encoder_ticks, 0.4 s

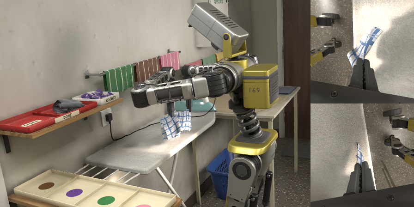R joints 76 48 -78 122 86 -90 -21, 364 -137 1013, 0 13 -99, -100 -5 0, 2. L joints 82 25 -79 111 86 -99 164, 368 46 1039, 0 0 -100, 98 -20 0, 2. Torso joints 482. Base. Camera -519 1483 1513, 55 -80 -24, -84 -54 -10
2917,2594,1165,3432,3024,1027,1815,2,2984,2327,1145,3314,3027,918,3915,2,482,0,0,2048

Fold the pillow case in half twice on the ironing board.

2938,2626,1184,3444,3054,997,1827,0,2990,2313,1150,3313,3034,912,3929,0,482,0,0,2048
